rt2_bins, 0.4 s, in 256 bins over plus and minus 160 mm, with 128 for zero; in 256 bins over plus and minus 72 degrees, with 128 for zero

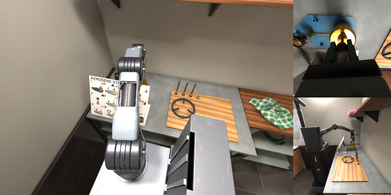R 208 -627 212, 4 -18 -98, -98 -21 0, 28. Base. Head -75 52. Camera -40 94 836, 16 -59 -79, -97 -26 0

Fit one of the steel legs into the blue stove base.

0 128 128 128 128 128 128 140 128 128 128 128 128
